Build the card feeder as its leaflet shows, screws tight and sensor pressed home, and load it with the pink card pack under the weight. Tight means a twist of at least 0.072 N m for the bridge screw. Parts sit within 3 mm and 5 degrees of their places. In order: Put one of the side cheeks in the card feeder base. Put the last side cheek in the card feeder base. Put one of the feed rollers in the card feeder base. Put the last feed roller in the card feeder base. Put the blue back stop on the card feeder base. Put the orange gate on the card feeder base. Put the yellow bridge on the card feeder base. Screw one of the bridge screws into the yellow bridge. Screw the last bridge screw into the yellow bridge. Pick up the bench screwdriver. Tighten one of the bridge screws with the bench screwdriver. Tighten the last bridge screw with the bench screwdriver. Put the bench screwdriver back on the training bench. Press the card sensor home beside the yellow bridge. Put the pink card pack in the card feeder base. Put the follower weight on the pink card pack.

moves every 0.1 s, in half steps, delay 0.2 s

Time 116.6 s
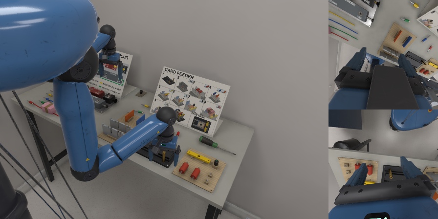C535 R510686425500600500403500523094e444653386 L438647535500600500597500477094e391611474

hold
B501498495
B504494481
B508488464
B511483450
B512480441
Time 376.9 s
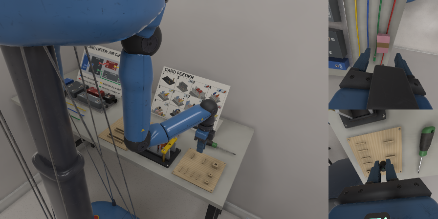C535 R550691452501600499551500586019e481643410 L340686547500600500449500414072e385642483

R430480518
R432482519
R433490520
R435498522
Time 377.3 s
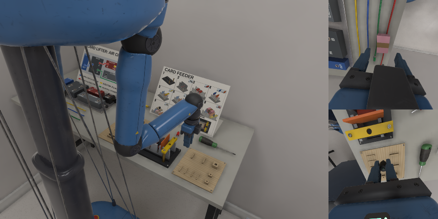C535 R534687455501600499551500586019e475642403 L340686547500600500449500414072e385642483

R443504518
R454508515
R468508511
R482506508
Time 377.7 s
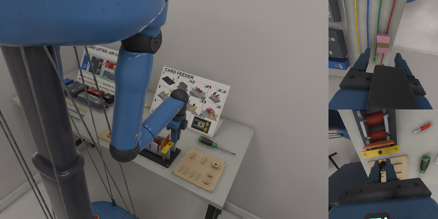C535 R521686460501600499551500586019e474641396 L340686547500600500449500414072e385642483

hold
R499500501
hold
hold
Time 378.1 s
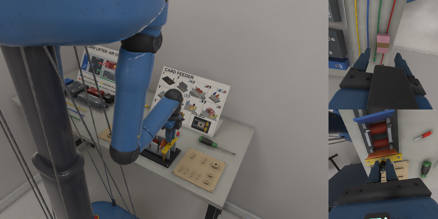C535 R517688461500600500551500586019e475641395 L340686547500600500449500414072e385642483

R500500500
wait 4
R500502500
R499504499
R499508499
R500508500
R500508500
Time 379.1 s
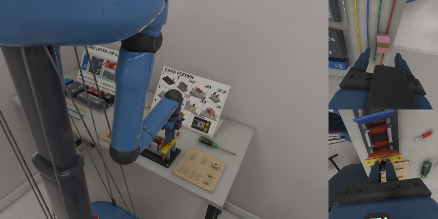C535 R517689461500600500551500586019e475641394 L340686547500600500449500414072e385642483

R500508500
R500508500
R500506500
R500506500
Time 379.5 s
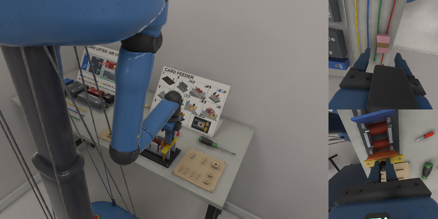C535 R517691461500600500551500586019e475641394 L340686547500600500449500414072e385642483

R500510500
R500508500
R500506500
R500506500
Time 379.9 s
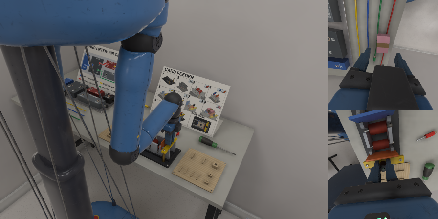C535 R517692461500600500551500586019e475641394 L340686547500600500449500414072e385642483

R499506499
R499506499
R500506500
hold
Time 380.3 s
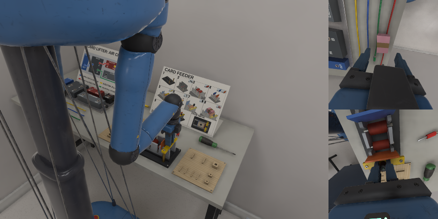C535 R517694461500600500551500586019e474641394 L340686547500600500449500414072e385642483

R500506500
hold
hold
hold
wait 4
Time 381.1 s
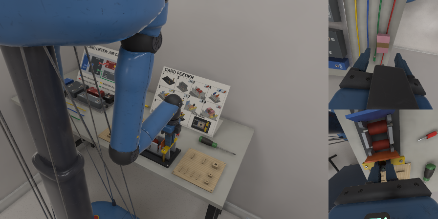C535 R517694461500600500551500586019e474641394 L340686547500600500449500414072e385642483

R500508500
R500510500
R500512500
R500514500
R500516500
R499518499
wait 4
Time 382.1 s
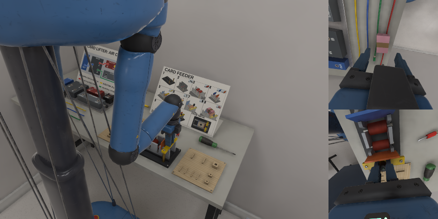C535 R517694461500600500551500586019e474641394 L340686547500600500449500414072e385642483

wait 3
R499514499
R499510499
R499506499
R499502499
R499500499
hold
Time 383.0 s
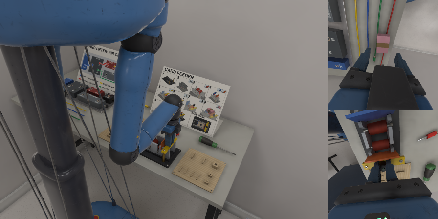C535 R517694461500600500551500586019e474641394 L340686547500600500449500414072e385642483

R500498500
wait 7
R500498500500500500522
hold
hold
hold
hold
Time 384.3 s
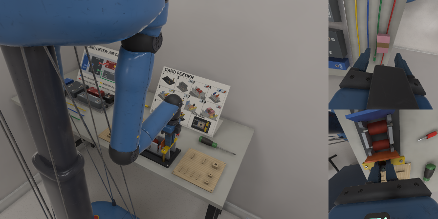C535 R517694461500600500551500586030e474641394 L340686547500600500449500414072e385642483

hold
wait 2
R499490499 L500502500
R501478499 L500506500500498500500
R506462497 L500512500
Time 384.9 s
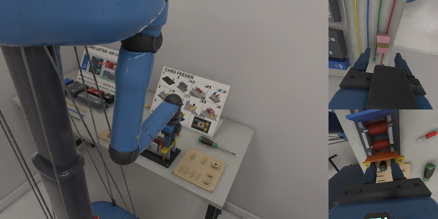C535 R517693461500600500551500586041e474641394 L340686547500600500449500414072e385642483

R517452494 L497516500500496500500
R546464482 L497522500500494500500
R575482474 L497524503500494500500
R592494467 L500526503500494500500
